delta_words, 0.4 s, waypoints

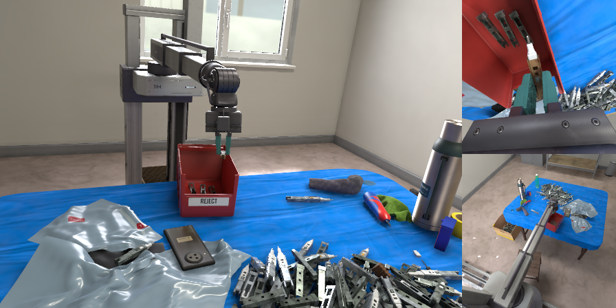R 6 321 912, 7 99 -15, 100 -7 0, 14. Base. Camera 1223, 3 34 94, 100 -9 0

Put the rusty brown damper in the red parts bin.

R left 37 near 23 tipnear 1 ccw 10 tipleft 2 close 14 B500500500
